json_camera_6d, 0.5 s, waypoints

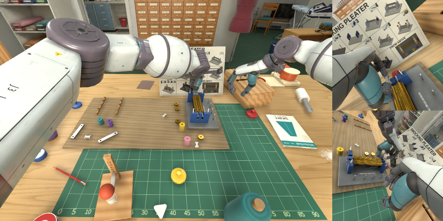R 359 -97 743, 1 75 66, -77 -42 48, 28, tips 22 34 154, 33 82 154, 9 82 154. L 159 -109 859, 0 75 66, -3 66 -75, 10, tips 24 -36 133, 26 -77 135, 9 -55 81. Base. Head 0 41. Camera 584, 0 -75 -66
{"right": {"position": [0.359, -0.097, 0.743], "rotation": [-0.641, 0.513, -0.571, -0.767, -0.420, 0.484], "gripper": 0.028, "thumb": [0.022, 0.034, 0.154], "index": [0.033, 0.082, 0.154], "middle": [0.009, 0.082, 0.154]}, "left": {"position": [0.159, -0.109, 0.859], "rotation": [1.000, 0.019, -0.024, -0.030, 0.659, -0.752], "gripper": 0.010, "thumb": [0.024, -0.036, 0.133], "index": [0.026, -0.077, 0.135], "middle": [0.009, -0.055, 0.081]}, "base": [0.000, 0.000, 0.000], "head": [0.000, 0.722]}

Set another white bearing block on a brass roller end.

{"right": {"position": [0.359, -0.097, 0.743], "rotation": [-0.641, 0.513, -0.571, -0.767, -0.421, 0.484], "gripper": 0.028, "thumb": [0.022, 0.034, 0.154], "index": [0.033, 0.083, 0.154], "middle": [0.009, 0.083, 0.154]}, "left": {"position": [0.157, -0.103, 0.865], "rotation": [1.000, -0.007, 0.005, 0.008, 0.659, -0.752], "gripper": 0.000, "thumb": [0.024, -0.040, 0.132], "index": [0.027, -0.075, 0.135], "middle": [0.009, -0.056, 0.081]}, "base": [0.000, 0.000, 0.000], "head": [0.000, 0.724]}
